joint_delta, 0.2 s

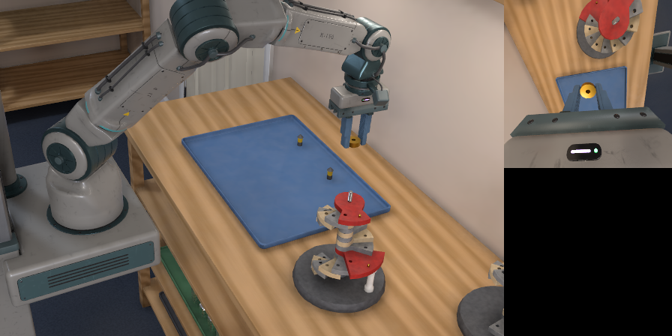R joints 51 39 52 86 -32 71 -79, 586 -172 279, 0 0 -100, -99 11 0, 29. Torso joints 554. Base. Camera -186 -1152 1024, 40 73 -56, 89 -46 3

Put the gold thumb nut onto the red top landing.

R545498519517489500398495
